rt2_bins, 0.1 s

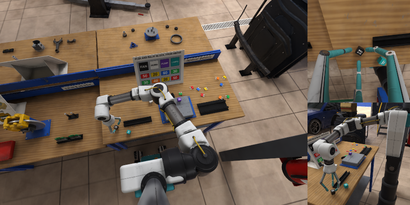R 366 233 62, -1 0 -100, -57 -82 1, 50, tips 0 -32 199, 27 16 200, -27 16 200. Base. Camera 36 -12 1136, 40 -7 -91, -18 -98 0

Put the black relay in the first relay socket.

0 128 128 127 128 127 126 182 128 128 128 128 128 128 128 128 128 128 128 128
